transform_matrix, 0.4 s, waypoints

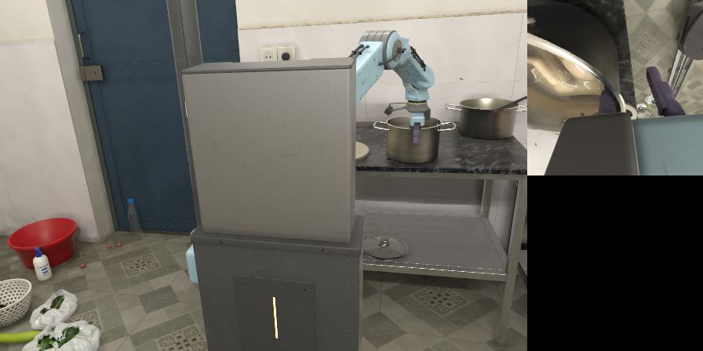R 680 -271 522, 0 0 -100, -100 0 0, 40. Base. Camera -835 -181 961, 89 27 -36, 26 -96 -7
matrix: -0.005 -1.000 -0.005 0.680 -1.000 0.005 -0.001 -0.271 0.001 0.005 -1.000 0.522; gripper: 0.040
base: 0.000 0.000 0.000

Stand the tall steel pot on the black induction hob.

matrix: -0.005 -1.000 -0.004 0.677 -1.000 0.005 -0.002 -0.270 0.002 0.004 -1.000 0.505
